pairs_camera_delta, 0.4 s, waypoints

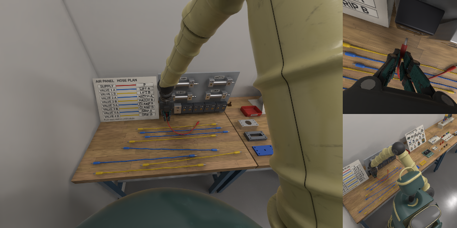R -30 18 748, -1 70 71, 100 -5 6, 12. Head 6 43. Camera 609, 0 -73 -68

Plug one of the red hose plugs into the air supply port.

position x=-1 y=+0 z=+0 rotation rx=+0.4 ry=+0.2 rz=+0.1 grip=-11 | head pan=-0.1 tilt=-0.1
